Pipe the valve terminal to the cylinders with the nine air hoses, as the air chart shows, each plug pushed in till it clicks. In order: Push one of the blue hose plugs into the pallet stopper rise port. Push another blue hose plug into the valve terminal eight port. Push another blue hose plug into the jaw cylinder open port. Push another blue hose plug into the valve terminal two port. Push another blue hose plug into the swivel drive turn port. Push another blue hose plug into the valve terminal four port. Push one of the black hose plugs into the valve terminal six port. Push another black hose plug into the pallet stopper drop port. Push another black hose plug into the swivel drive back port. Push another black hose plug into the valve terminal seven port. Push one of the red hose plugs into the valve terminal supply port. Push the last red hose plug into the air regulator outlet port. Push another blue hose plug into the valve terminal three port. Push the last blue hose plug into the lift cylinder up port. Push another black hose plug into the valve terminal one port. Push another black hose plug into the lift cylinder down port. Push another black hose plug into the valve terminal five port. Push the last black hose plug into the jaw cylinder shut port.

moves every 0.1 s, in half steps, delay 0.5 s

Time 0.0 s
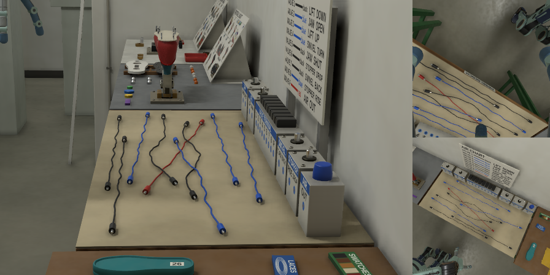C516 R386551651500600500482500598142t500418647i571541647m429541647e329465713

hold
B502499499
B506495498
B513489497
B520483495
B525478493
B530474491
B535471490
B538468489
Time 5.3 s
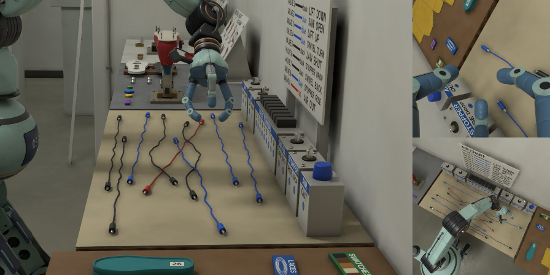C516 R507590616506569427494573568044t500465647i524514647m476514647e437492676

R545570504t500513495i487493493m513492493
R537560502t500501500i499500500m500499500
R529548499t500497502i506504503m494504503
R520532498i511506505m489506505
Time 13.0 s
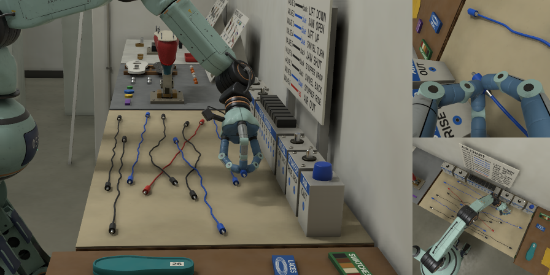C516 R521618617506565424495576565002t500495640i511502643m489502643e454522675

R451462495
R449462494502498501500
R449462491502496501500
R448464493502494501500
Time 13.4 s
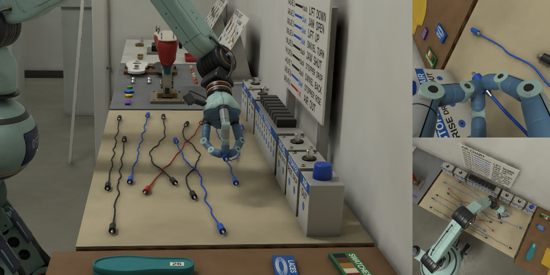C516 R510609617508565424494576565002t500495640i511502643m489502643e448507676

R449468494502492501500
R448468493503492502500
R448468493503492502500
R448466493504492500500
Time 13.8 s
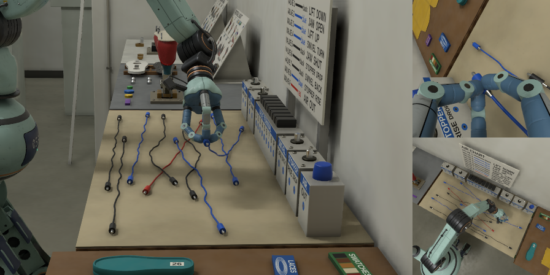C516 R498600615510566425492575565002t500495640i511502643m489502643e437492675

R446468492504492500500
R450472492503490502500
R458478492503492502500
R473486495503496502500
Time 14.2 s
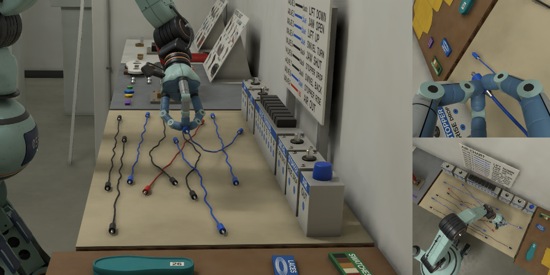C516 R487593614514567428487574566002t500495640i511502643m489502643e427482675

R483494497502498501500
R493498500
hold
R500500500
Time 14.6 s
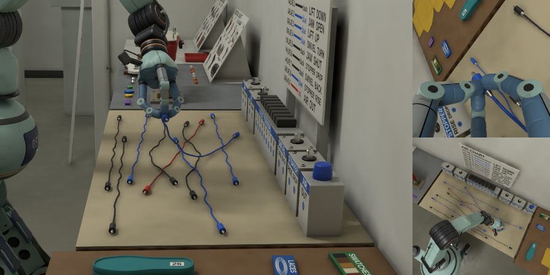C516 R477587613519569430482572567002t500495640i511502643m489502643e418475675

hold
hold
R504504500502496501500
R513510501503494502500
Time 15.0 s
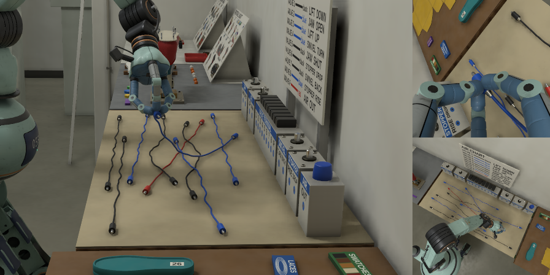C516 R474586612519570432481571568002t500495640i511502643m489502643e414472675

R525516502505490503500
R535522501507486504500
R542528501508480505500
R546532503510478506500
R548532502508476505500
R548534499508474505500
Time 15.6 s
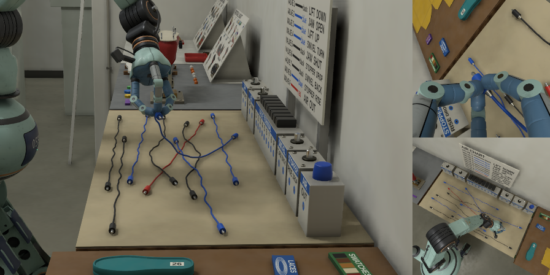C516 R475587612520571433479570568002t500495640i511502643m489502643e414473675

R546534498510474504500
R543532499508474503500
R545530500506474502500
R548526499507474500500
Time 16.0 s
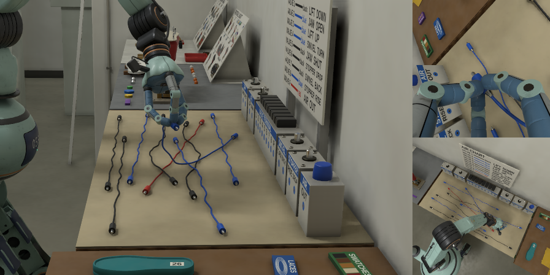C516 R486594613526577442465564568002t500495640i511502643m489502643e421478671

R548524499507472500500
R545524500506472499500
R545522500504474498500
R545522500504474498500
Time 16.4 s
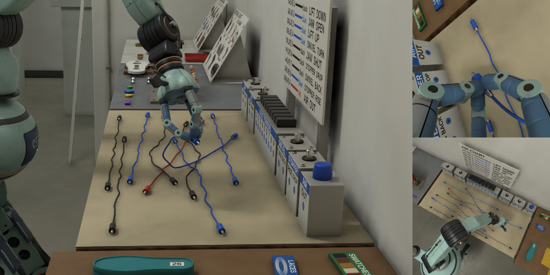C516 R495601613533581451451559564002t500495640i511502643m489502643e425482668

R544524502504472498500
R544524502503472495500
R542522501503474495500
R539522498502472494500
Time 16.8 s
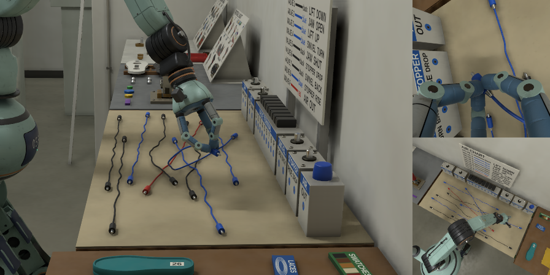C516 R505607613542583463439556556002t500495640i511502643m489502643e430488663

R537520497500472493500
R536518495499474490500
R535518496499474490500
R534518498499474490500
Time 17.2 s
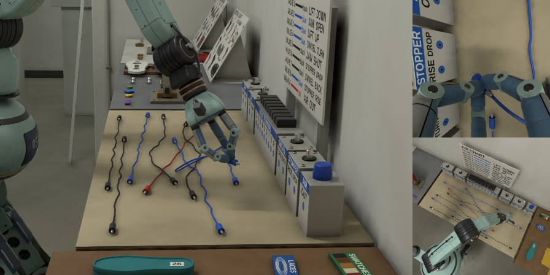C516 R516613614551583476429556542002t500495640i511502643m489502643e435496657

R532518499497474489500
R530516498497474489500
R528516496496474488500
R525514497497474486500
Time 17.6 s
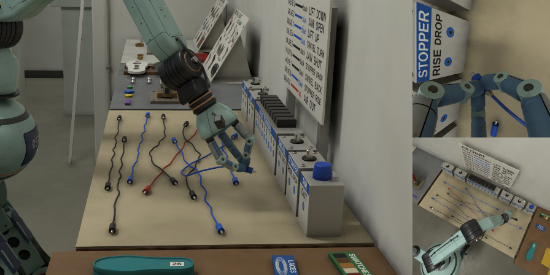C516 R523617614558580485425560529002t500495640i511502643m489502643e438502654

R523512498496478488500i479493486
R517510499497482489500
R510506499498488492500
R506502499499494494500
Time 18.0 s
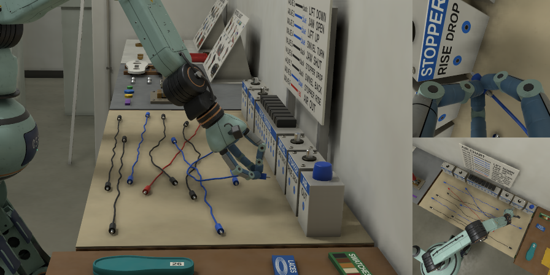C516 R531621614566575498426566510002t500495640i511502643m489501643e441512648

hold
hold
hold
hold
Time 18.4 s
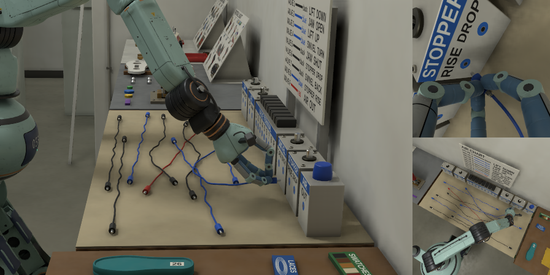C516 R536624614572569507431572497002t500495640i511502643m489501643e442518644

hold
hold
hold
R504500500500498504500
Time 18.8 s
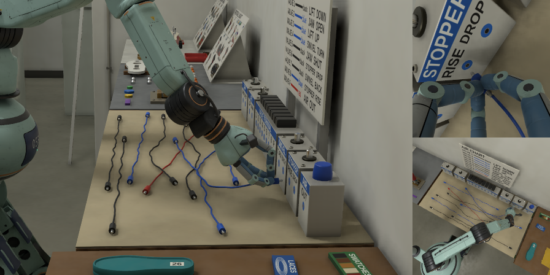C516 R537624614573568508432573496002t500495640i511502643m489501643e442518644

R510498499499498509500
R510498499498500511500
R508498498498502511500
R508498498
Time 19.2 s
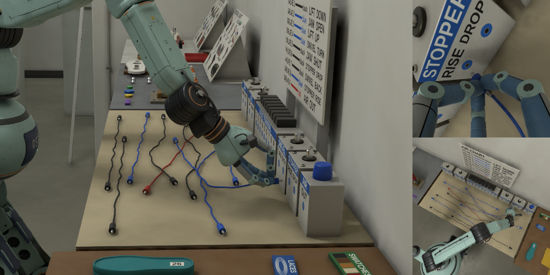C516 R536624614573568508432573496002t500495640i511502643m489501643e442518644

R508498498
R507498500
R504498500
R504500500
